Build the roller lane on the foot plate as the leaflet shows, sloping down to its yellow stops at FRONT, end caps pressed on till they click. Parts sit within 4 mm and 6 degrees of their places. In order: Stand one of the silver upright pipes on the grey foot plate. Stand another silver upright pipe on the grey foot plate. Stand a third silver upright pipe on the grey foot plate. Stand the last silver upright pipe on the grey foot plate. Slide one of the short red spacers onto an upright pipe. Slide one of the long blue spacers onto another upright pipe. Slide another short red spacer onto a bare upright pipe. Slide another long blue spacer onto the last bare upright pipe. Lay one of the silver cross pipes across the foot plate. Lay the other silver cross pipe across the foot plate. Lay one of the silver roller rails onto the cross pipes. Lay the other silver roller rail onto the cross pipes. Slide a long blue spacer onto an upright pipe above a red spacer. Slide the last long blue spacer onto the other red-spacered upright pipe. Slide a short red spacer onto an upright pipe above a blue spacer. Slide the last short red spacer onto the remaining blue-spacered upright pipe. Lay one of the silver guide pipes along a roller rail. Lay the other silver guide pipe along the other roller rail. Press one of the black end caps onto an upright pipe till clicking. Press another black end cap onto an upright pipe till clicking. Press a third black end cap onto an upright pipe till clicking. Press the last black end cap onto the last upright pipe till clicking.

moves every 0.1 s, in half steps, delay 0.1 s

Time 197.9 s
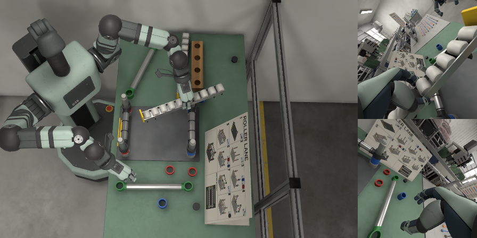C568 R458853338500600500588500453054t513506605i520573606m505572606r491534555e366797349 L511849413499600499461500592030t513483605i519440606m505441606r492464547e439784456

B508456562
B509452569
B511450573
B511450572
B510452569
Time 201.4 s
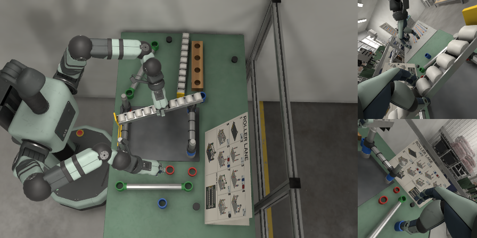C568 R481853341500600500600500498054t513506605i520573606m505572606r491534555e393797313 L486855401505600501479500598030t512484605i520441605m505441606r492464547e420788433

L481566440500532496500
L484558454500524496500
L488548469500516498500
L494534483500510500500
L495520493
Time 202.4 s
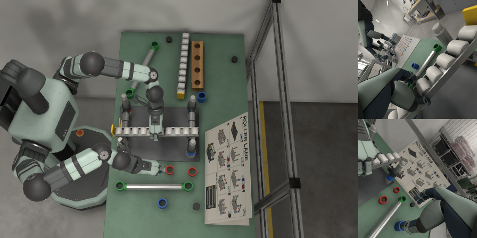C568 R481853341500600500600500498054t513506605i520573606m505572606r491534555e393797313 L482873388507600500503500600030t512484605i520441605m505441606r492464547e427795425

hold
L498496504
hold
hold
hold
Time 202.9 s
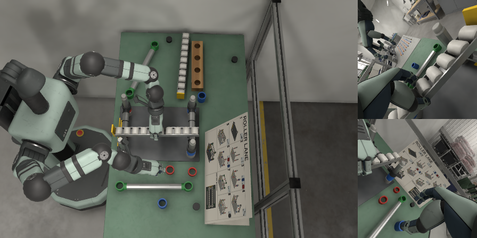C568 R481853341500600500600500498054t513506605i520573606m505572606r491534555e393797313 L483873388507600500503500600030t512484605i520441605m505441606r492464547e427795425

L496500502
L496504502t503473492i499512497
L498508502
L498508502
L496508502500500498500
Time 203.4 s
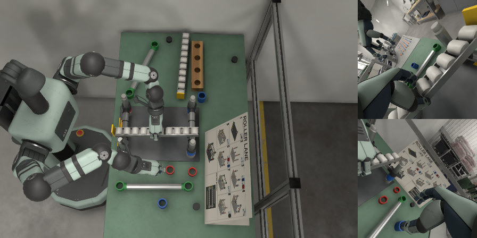C568 R481853341500600500600500498054t513506605i520573606m505572606r491534555e393797313 L482875388507600500503500600030t513484605i520441605m505441606r492464547e428796425

L496506502e505500507
L496504502e507500511
L496504502e507502507
L498506502
L498506502
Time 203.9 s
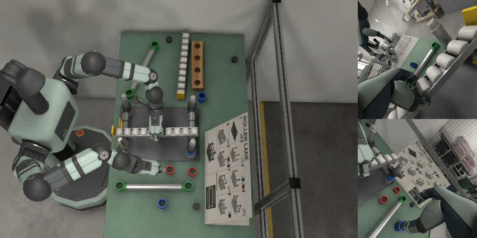C568 R481853341500600500600500498054t513506605i520573606m505572606r491534555e393797313 L482878388508600500503500600030t513484605i520441605m505441606r492464547e428796426

L498506502500498500500
L498508502
L498508502
L498508500
L498508500
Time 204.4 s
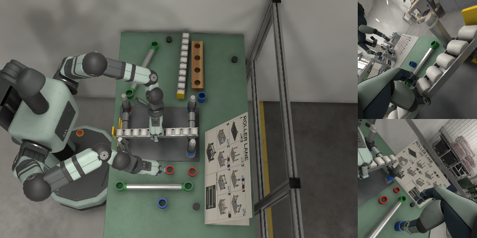C568 R481853341500600500600500498054t513506605i520573606m505572606r491534555e393797313 L482880389508600500502500600030t513484605i520441605m505441606r492464547e429796425

L498508500
L498508502
L498510502
L498512502
L500498500500500500500
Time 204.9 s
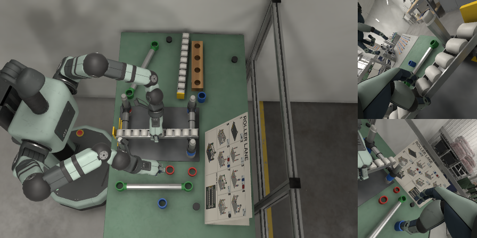C568 R480853342500600500600500498054t513506605i520573606m505572606r491534555e393797313 L483882388508600499502501600030t513484605i520441605m505441605r492464547e430797425

L498498502
hold
hold
hold
hold
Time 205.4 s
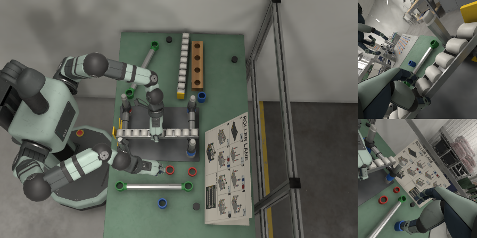C568 R481853341500600500600500498054t513506605i520573606m505572606r491534555e393797313 L483882389508600499502501600030t513484605i520441605m505441605r492464547e430797425

hold
L498496500
L498492500
L496488502
L496484502
L496488500500500500500
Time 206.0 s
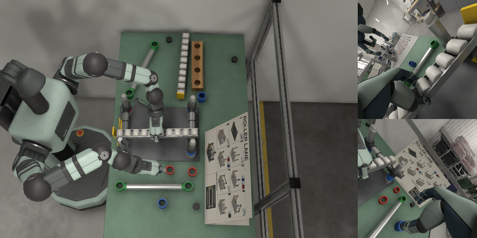C568 R481853341500600500600500498054t513506605i520573606m505572606r491534555e393797313 L482880389508600499502500600030t513484605i520441605m505441605r492464547e429796425

hold
L498500500
L498504502
L498506502
L498506502
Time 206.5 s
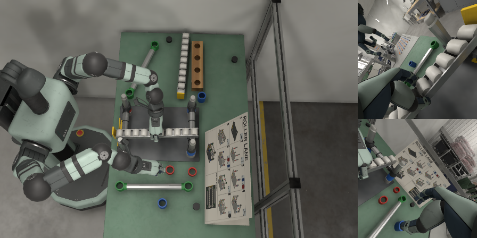C568 R481853341500600500600500498054t513506605i520573606m505572606r491534555e393797313 L482881389508600500502500600030t513484605i520441605m505441605r492464547e429796425

L498506500
L498508500
L498510500t501474492m500512496
hold
hold
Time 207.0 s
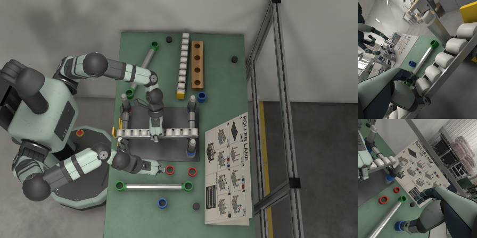C568 R480853342500600500600500498054t513506605i520573606m505572606r491534555e393797313 L482881389508600499502501600030t513484605i520441605m505441605r492464547e430797425

L498498500
hold
hold
hold
hold
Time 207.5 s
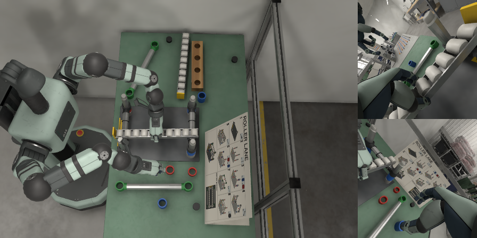C568 R481853341500600500600500498054t513506605i520573606m505572606r491534555e393797313 L483881388508600500502500600030t513484605i520441605m506441606r492464547e429797425

hold
L498498502
L496494502500502500500
L496492502
L498488502
L498488502
hold
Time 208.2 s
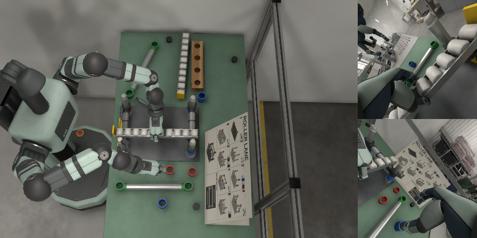C568 R481853341500600500600500498054t513506605i520573606m505572606r491534555e393797313 L482880389508600500503500600030t512484605i520441605m506441606r492464547e429796426

L498500500
L498504500
L498508500
L498508502
L498508502t503473492
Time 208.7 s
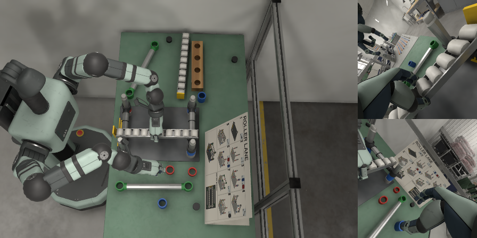C568 R481853341500600500600500498054t513506605i520573606m505572606r491534555e393797313 L483882389508600500503500600030t512484605i520441605m506441606r492464547e430797425

L496506500
L496504500
hold
L498504500
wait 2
L498502500
L496498500
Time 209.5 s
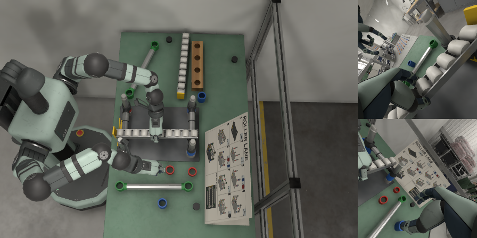C568 R481853341500600500600500498054t513506605i520573606m505572606r491534555e393797313 L482883389508600500503500600030t512484605i520441605m506441606r492464547e430797425

L496494500
L498490500
L498488502
L498488502
L498488502500498500500
L498488500
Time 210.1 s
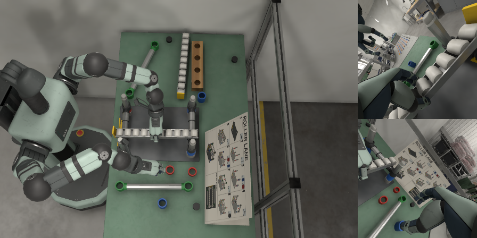C568 R481853341500600500600500498054t513506605i520573606m505572606r491534555e393797313 L482881389508600500503500600030t513484605i520441605m506441606r492464547e429796425

L498490500
L498492502
L498496502500498500500
L498502502
L498506502
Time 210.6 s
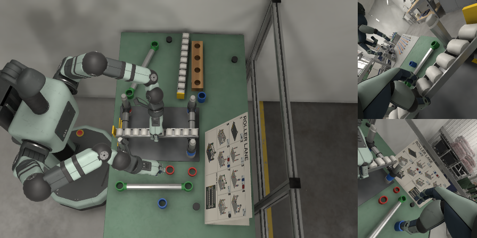C568 R481853341500600500600500498054t513506605i520573606m505572606r491534555e393797313 L483880389507600500501500600030t513484605i520441605m506441606r492464547e429796426

L498508502
L498508500
L498506500
L498506500t504473492m499513495
L498506502
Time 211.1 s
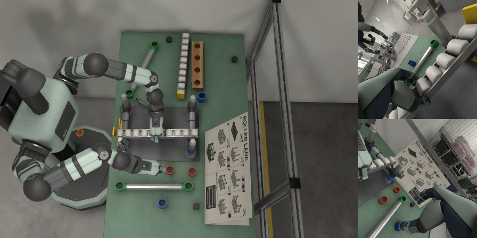C568 R481853341500600500600500498054t513506605i520573606m505572606r491534555e393797313 L483882389507600500501500600030t513484605i520441605m506441606r492464547e430797425

hold
L498506502500500500500
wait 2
Lt503480495i499509498m499509497
L498504502t501493499i500503499m500503499
L498502502t500501500i500499500m501500500
L498498502m500499500
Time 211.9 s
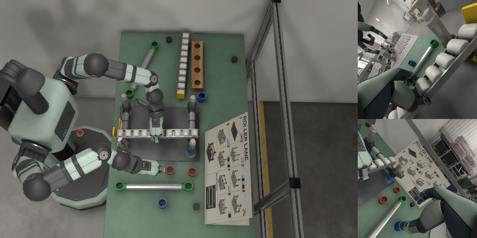C568 R481853341500600500600500498054t513506605i520573606m505572606r491534555e393797313 L483882389508600500501500600032t513485605i520440605m505440606r492464547e430797425

L498490502t500501500i500499500
L496476504i500499500m500499500
L497452506500498500500t500502500i500497500m500497500
L500436514500494500500t500505500i500494500m500493500r500501502
L506442537500486500500t500507500i500491500m500489499r500501504
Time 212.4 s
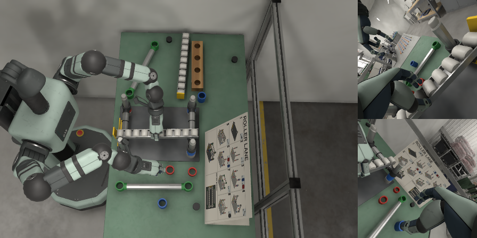C568 R481853341500600500600500498054t513506605i520573606m505572606r491534555e393797313 L483873390508600500499500600039t513488605i520436605m505436606r492464547e426794428

L515460561500476500500m500492500r500502505
L523482576498470502500t500503500r500501505
L528498581498466502500r500501504
L528504585500462502500m500501500r500500503
L524506586500462502500
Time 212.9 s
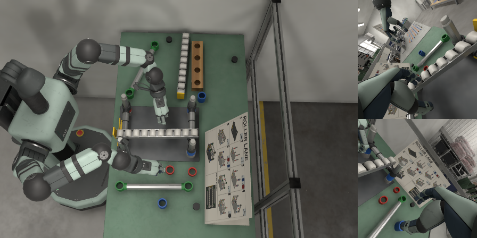C568 R481853342500600500600500498054t513506605i520573606m505572606r491534555e393797313 L488869407506600501475501597052t513493605i520429605m505428606r492466554e424790435

L522510584500464502500
L522514582500464502500
L522520582500462502500
L524522584500462500500e518508518
L526520584500462502500e520510520
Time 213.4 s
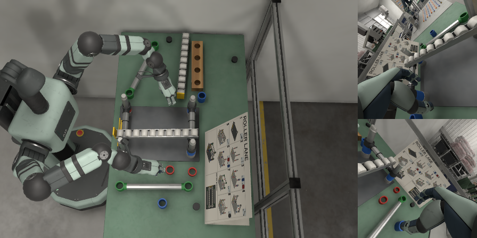C568 R481853342500600500600500498054t513506605i520573606m505572606r491534555e393797313 L496874432504600502440500580051t513493605i520429605m505429606r492466555e425790443

L526518584500464502500e521510526
L524518584498464500500e521510528
L524518584498462500500
L524520584500462500500
L522522580500464500500
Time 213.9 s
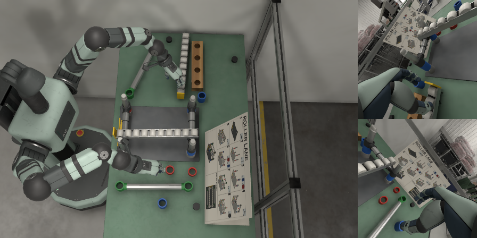C568 R481853342500600500600500498054t513506605i520573606m505572606r491534555e393797313 L503879455501600502416500554051t513493605i520429605m505429606r492466555e431792451

L522522580498464500500
L522522582498462502500
L524522580500462500500
L524524580500464500500
L523526576498468500500
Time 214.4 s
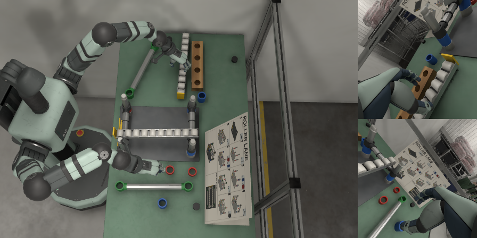C568 R481853342500600500600500498054t513506605i520573606m505572606r491534555e393797313 L509885475500600501403500525051t513493605i520429605m505429606r492466555e435796457

L522530570498472500500
L516528548500484500500
L507522525502494500500
L501512508
L498502500
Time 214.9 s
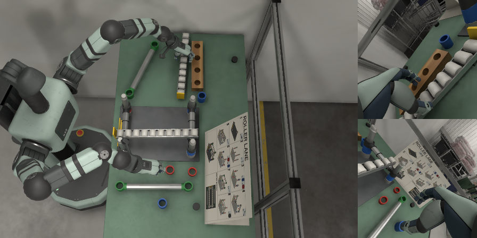C568 R481853342500600500600500498054t513506605i520573606m505572606r491534555e393797313 L513893489499600500400499509051t513493605i520429605m505429606r492466555e441803465

L496498498500500498500
hold
hold
hold
hold
L498498496
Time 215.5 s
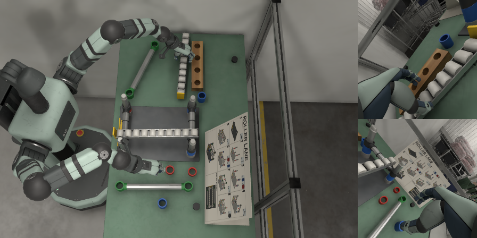C568 R481853342500600500600500498054t513506605i520573606m505572606r491534555e393797313 L513893489500600500400500509051t513493605i520429605m505429606r492466555e441803465

hold
L498498496
hold
hold
hold
L498502498t500497500i500502500m500502500
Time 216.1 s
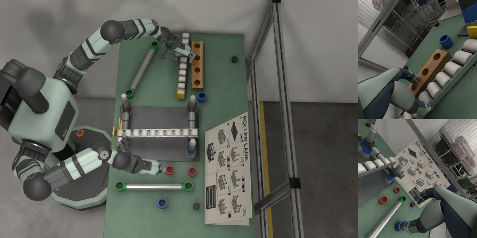C568 R481853342500600500600500498054t513506605i520573606m505572606r491534555e393797313 L513893488500600500400500509051t513493605i520429605m505429606r492466555e441803465

L498510498t500494500i499503500m500503499
L500522496t500499500i500501500m500502500
L500532496t500498500i500501500m500502500
L500536498t500501500m500499500
L498536500
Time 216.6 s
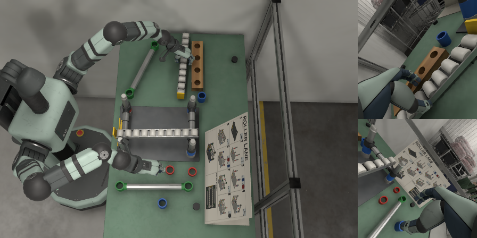C568 R481853342500600500600500498054t513506605i520573606m505572606r491534555e393797313 L514900488500600499400500508046t513490605i520431605m505432605r492466555e444806466

L498526498m500499500
L498516498
hold
hold
hold
Rt500499500i500501500m500502500 Lt500499500i500502500m500502500
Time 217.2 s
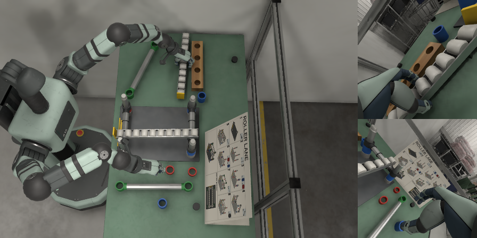C568 R481853342500600500600500498055t513505605i520573606m505572606r491534555e393797313 L514904488500600500400500509046t513490605i520432605m505431605r492466555e446809466

Lt500495500i500505500m500505500
Lt500492500i500508500m500509500
Lt500489500i500511500m500511500
Lt500489500i500511500m500511500
Lt500499500i500505500m500501500
Lt501490498i499504499m500504498r500500499
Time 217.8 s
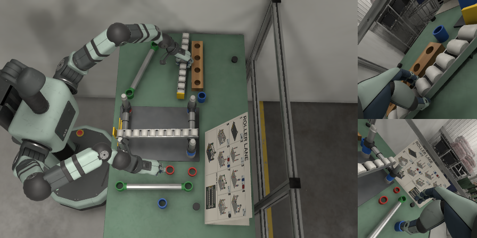C568 R481853342500600500600500498056t513505605i520573606m505574606r491534555e393797313 L514904488500600500400500509033t513485605i521440606m505440606r492466555e446809466

Lt502479494i498508497m500508496r500500498
R498500498 L496498498t502472491i498512496m499512495
R499508492 L498488498r500500498
R504518483500502500500 L498476498t502473491i498515496m499514495r500500498
R508538469500506500500 L498454498502506500500r500500498
R513554456500508500500 L498434498502514500500r500500498
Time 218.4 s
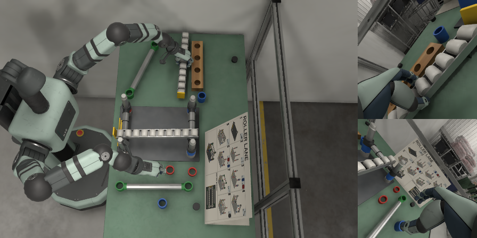C568 R482856340500600500600500497056t513505605i520573606m505574606r491534555e394799312 L514901488499600500400500509030t513483605i520440605m505440605r492466552e444806466

R516568448500510500500 L496414496502524500500
R519574443500512498500 L495404495502532500500i499515496r500500498
R521580441500512498500 L492402487502536500500
R519580443500512500500 L489406475502538500500
R516576450500510500500 L483414458502540498500r500499498
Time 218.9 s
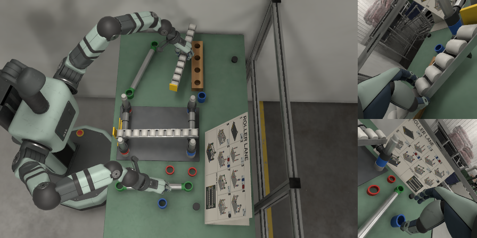C568 R488876325500600500599500486056t513505605i520573606m505574606r491534555e400808306 L513878486500600502406499535030t513483605i520440605m505440605r492466549e435798468

R513568456500508498500 L475424443502540498500
R505550471500506498500 L469436429502538500500
R500532484 L465446422502538500500
R497514494 L464452420500538498500r500499499
L466454419500538498500
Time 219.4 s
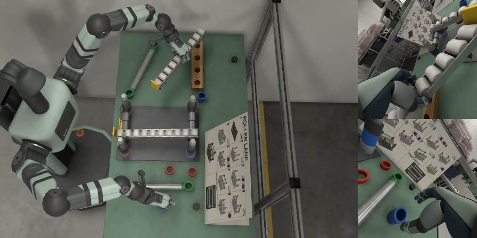C568 R491890317500600500598500481056t513505605i520573606m505574606r491534555e404814303 L506861469502600503425500567030t513483605i520440605m505440605r492465548e427792463

L466454419502538498500
R498498500 L464454418502538500500
L462454416500540500500
L464454416500538498500
L464456416500538498500
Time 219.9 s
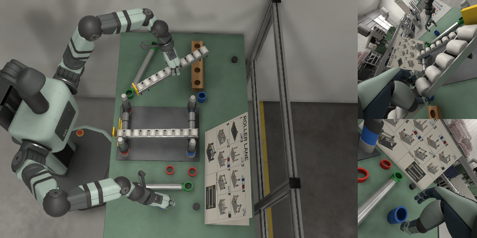C568 R491890317500600500598500481056t513505605i520573606m505574606r491534555e404814303 L498849446505600503454499589030t513483605i520440605m505440605r492464547e422788458

L462458418500538498500
L463460422500538498500
L465462422500538498500
L465464422500536498500
L465474424500530498500
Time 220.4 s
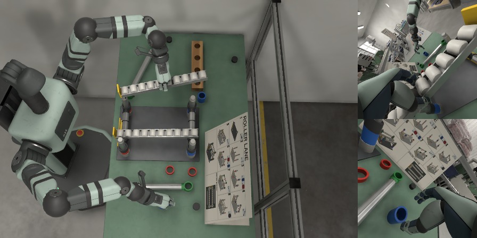C568 R491890317500600500598500481056t513505605i520573606m505574606r491534555e404814303 L489839424508600501489500599030t513483605i520440605m505440605r492464547e421787455

L468502435500520500500
L474534451500510500500
L485566472
L495586489
L502598498
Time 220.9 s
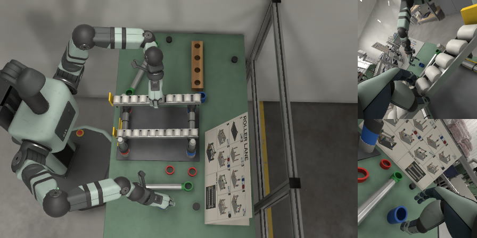C568 R491890317500600500598500481056t513505605i520573606m505574606r491534555e404814303 L483848411508600501501499600030t513483605i520440605m505440605r492464547e421787444

L502600502
L498588504
L496568502
L494544503
L494526503
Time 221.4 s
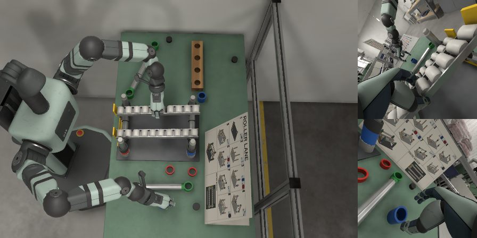C568 R491890317500600500598500481056t513505605i520573606m505574606r491534555e404814303 L484871410508600500501499600030t513483605i520440605m505440605r492464547e427791437

L496510502
hold
hold
hold
hold
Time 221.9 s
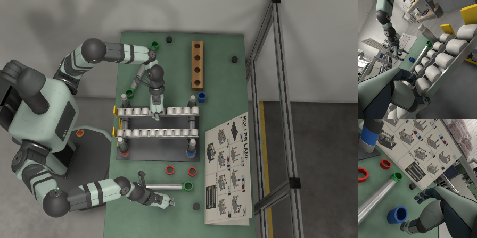C568 R491890317500600500598500481056t513505605i520573606m505574606r491534555e404814303 L483874411508600501501499600030t513483605i520440605m505440605r492464547e428792437

hold
R498498502
L498498502
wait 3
L496498500
L494504503498502500500
L494508503
L495508505
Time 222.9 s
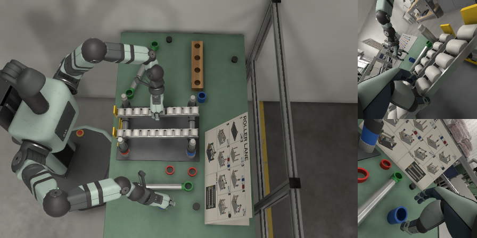C568 R491890317500600500598500481056t513505605i520573606m505574606r491534555e404814303 L483875411508600500502500600030t513483605i520440605m505440605r492464547e428792437

L494508503
L496508502
L496508502498502500500
L496508502
L496508502
